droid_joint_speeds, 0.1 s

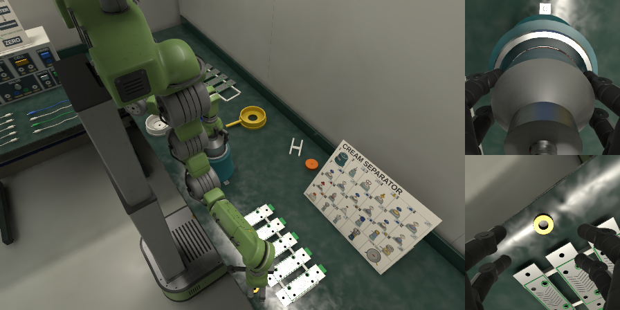R joints 90 -8 16 93 136 126 -10, 84 -540 866, 0 0 -100, 56 83 0, 74, tips 19 -45 146, 18 45 146, -18 45 146, -18 -45 147. L joints -48 -42 55 97 125 141 -6, 253 2 958, 0 0 -100, 100 1 0, 78, tips 18 48 147, 18 -46 146, -18 -47 146, -18 47 146. Torso joints 836. Base. Camera -136 -773 1919, 34 54 -77, 83 -55 -2

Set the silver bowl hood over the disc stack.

[0.00, 0.00, 0.00, 0.00, 0.00, 0.00, 0.00, 0.41, 0.000, 0.000, 0.000, 0.000, 0.000, 0.000, 0.000, 0.000, 0.000, 0.000, 0.000, 0.000, 0.01, 0.01, -0.03, 0.00, 0.02, -0.02, 0.01, 0.49, 0.011, 0.156, 0.015, -0.020, -0.260, 0.045, -0.020, -0.266, 0.045, -0.020, 0.280, 0.060, 0.000, 0.000, 0.000, 0.00]
